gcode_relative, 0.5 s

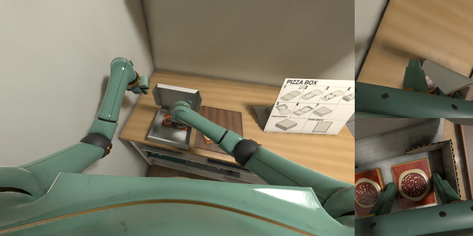R 466 -8 900, 30 -6 -95, -19 -98 0, 69. L 562 204 1052, 39 -13 -91, 1 -99 15, 0. Base. Camera 97 4 1512, 55 3 -83, 5 -100 0

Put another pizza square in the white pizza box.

T1 G91 G1 X-1.7 Y-0.1 Z10.5 A0.0 B0.0 C0.0 S75.5
T2 G91 G1 X0.0 Y0.0 Z0.0 A0.0 B0.0 C0.0 S0.4
